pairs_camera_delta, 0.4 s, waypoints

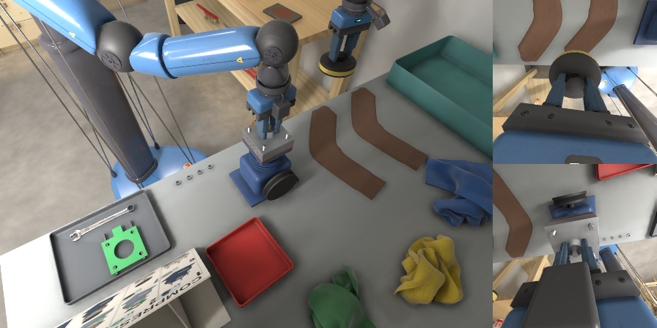R 53 -82 676, 0 57 82, -85 43 -30, 26. L 267 -313 803, 0 57 82, -93 31 -21, 36. Base. Camera 1589, 0 -57 -82

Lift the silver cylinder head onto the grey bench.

R: position x=+0 y=-28 z=-40 rotation rx=+0.0 ry=+0.1 rz=-0.1 grip=-26 | L: position x=+0 y=+0 z=+0 rotation rx=-0.1 ry=+0.0 rz=+0.0 grip=-36 | base forward=+0 left=+0 turn_left=+0.0
